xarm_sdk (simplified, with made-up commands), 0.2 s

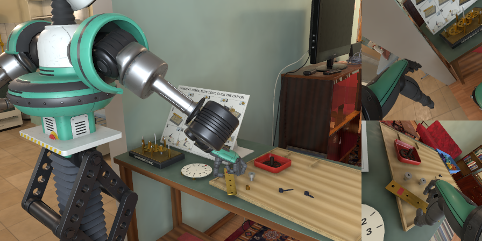R 403 -283 849, 2 -7 -100, 63 -77 7, 27, tips 16 17 107, 16 76 107, 6 43 74, -10 40 66, -21 39 60. L 229 381 941, 0 1 -100, -100 0 0, 96, tips 15 12 123, 21 -106 124, 4 -106 125, -13 -107 122, -28 -104 102. Base. Camera -470 -890 1390, 69 66 -29, 68 -73 -5
right.set_servo_cartesian([402.7, -282.8, 848.8, 176.2, 1.6, 39.4])
right.set_gripper_position(243)
right.move_thumb(15.9, 17.3, 106.7)
right.move_index(16.1, 76.4, 107.2)
right.move_middle(6.5, 43.0, 73.6)
right.move_ring(-9.7, 40.3, 66.2)
right.move_little(-21.4, 39.1, 59.8)
left.set_servo_cartesian([228.8, 381.4, 941.5, 180.0, 0.3, -89.9])
left.set_gripper_position(850)
left.move_thumb(15.0, 12.0, 123.1)
left.move_index(21.1, -105.7, 124.2)
left.move_middle(4.0, -106.2, 125.3)
left.move_ring(-12.6, -106.9, 121.5)
left.move_little(-28.2, -104.4, 102.2)
base.move(0.0, 0.0, 0.0)

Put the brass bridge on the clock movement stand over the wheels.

right.set_servo_cartesian([402.8, -282.8, 846.3, 176.2, 1.6, 39.4])
right.move_thumb(15.0, 17.3, 106.7)
right.move_index(16.1, 75.7, 107.2)
right.move_middle(6.5, 43.0, 73.7)
right.move_ring(-9.7, 40.4, 66.2)
right.move_little(-21.3, 39.1, 59.1)
